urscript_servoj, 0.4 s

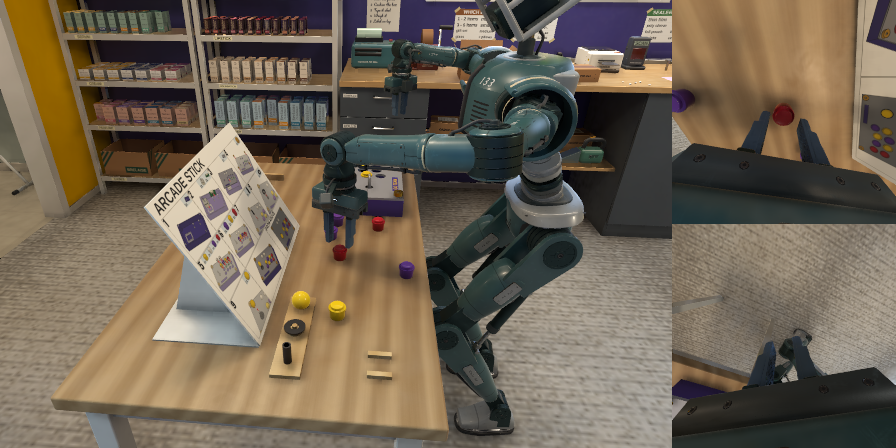R joints 113 95 -102 124 -85 101 82, 310 -410 122, 0 0 -100, -79 -61 0, 25. L joints 104 66 -112 99 -86 80 -84, 453 368 50, 0 0 -100, 90 -43 0, 39. Torso joints 325. Base. Camera 378 1232 572, 8 -87 -49, -100 -10 0
servoj([1.9764, 1.6575, -1.7746, 2.1683, -1.4836, 1.7555, 1.4393]) # right
rq_move(198) # right
servoj([1.8220, 1.1509, -1.9614, 1.7259, -1.4958, 1.3998, -1.4638]) # left
rq_move(164) # left
set_torso([0.325])
set_base([0.000, 0.000, 0.0000])

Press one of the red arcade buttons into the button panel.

servoj([1.7913, 1.1480, -1.9678, 1.7229, -1.5116, 1.3671, -1.4609]) # left
set_base([0.000, 0.000, 0.0001])
